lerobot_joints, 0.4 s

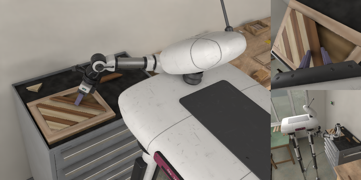R joints 59 96 -85 125 -78 68 21, 654 110 47, 10 38 -92, 70 -68 -21, 34. Torso joints 681. Base. Camera -195 521 978, 56 -49 -67, -57 -81 12
{"j1.pos": 59.2, "j2.pos": 96.2, "j3.pos": -85.0, "j4.pos": 124.8, "j5.pos": -77.8, "j6.pos": 67.8, "j7.pos": 21.4, "grip.pos": 31, "t1.pos": 681.3, "forward.pos": 0.0, "left.pos": 0.0, "turn_left.pos": 0.0}

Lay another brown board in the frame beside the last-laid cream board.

{"j1.pos": 59.4, "j2.pos": 96.8, "j3.pos": -85.1, "j4.pos": 124.8, "j5.pos": -78.7, "j6.pos": 67.8, "j7.pos": 21.6, "grip.pos": 0, "t1.pos": 681.4, "forward.pos": 0.0, "left.pos": 0.0, "turn_left.pos": 0.0}
